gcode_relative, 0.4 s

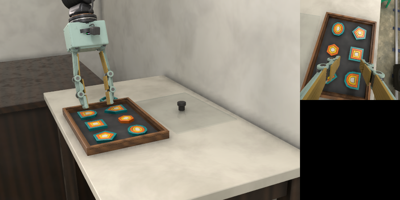R 924 -26 78, 0 -36 -93, -100 -5 1, 68. Camera 647 -1132 459, 36 87 -33, 92 -39 -3

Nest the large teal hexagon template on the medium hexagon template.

G91 G1 X47.0 Y94.7 Z-3.1 A11.0 B0.9 C5.3 S73.0
